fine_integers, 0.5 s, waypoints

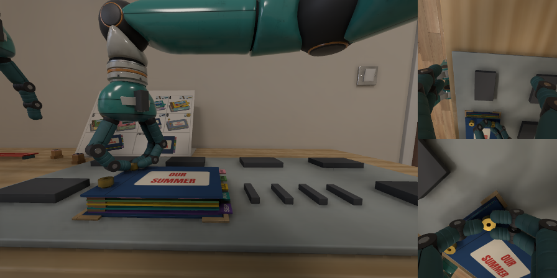R 444 141 38, 0 0 -100, 82 -57 0, 7, tips 0 -13 129, 12 12 130, -12 10 129. L 415 360 144, -1 0 -100, 100 1 -1, 124, tips 0 71 146, 12 -70 147, -12 -70 146. Base. Head 1 6. Camera 187 1 120, 99 2 -10, 2 -100 0
44390,14126,3846,27812,14600,-24,740,0,-1349,12884,1152,1169,13022,-1151,1033,12906,41535,36031,14410,-22089,-22254,22,12416,0,7125,14585,1152,-7024,14667,-1151,-6978,14623,0,0,0,206,1009

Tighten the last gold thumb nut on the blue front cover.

44491,14364,3937,31292,2800,84,1311,0,-1718,12873,1152,1502,13018,-1151,1320,12890,41538,36080,14422,-22091,-22263,24,12361,0,7151,14590,1152,-6963,14626,-1151,-6987,14615,3,-19,-1,227,1009
